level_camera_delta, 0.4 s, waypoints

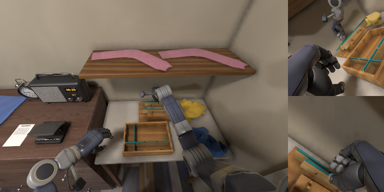R 71 582 563, 0 99 15, -7 -15 99, 10, tips 15 34 124, 21 59 125, 4 60 126, -12 60 121, -28 62 109. L -170 537 245, 27 88 39, -50 47 -72, 29, tips 15 -25 124, 21 -69 125, 4 -69 125, -12 -70 122, -28 -72 109. Base. Head -3 44. Camera 1474, 0 70 71, 100 0 0

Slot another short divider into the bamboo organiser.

R500528500500500500499t500500501i500500501m500500500r500500500l500500500 L500500500500500500501t500500500i500500500m500500500r500500500l500500500 B500500500
